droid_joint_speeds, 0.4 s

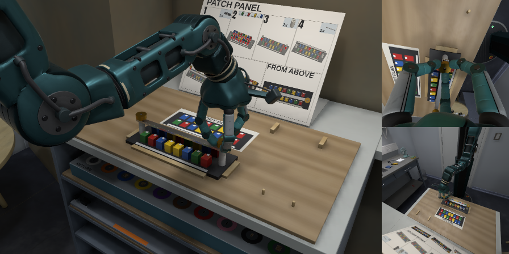R joints 38 15 89 -7 -64 -170, 426 -291 75, 0 0 -100, -67 74 0, 19, tips 0 -19 151, 15 9 150, -15 9 151. Torso joints 827. Base. Camera -178 -289 464, 86 9 -51, 10 -99 0

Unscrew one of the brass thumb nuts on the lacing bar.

[-0.19, 0.12, -0.15, -0.86, -0.40, 1.44, 0.84, 0.000, -0.041, 0.017, 0.043, 0.027, 0.023, -0.044, 0.027, 0.023, 0.000, 0.000, 0.000, 0.000]
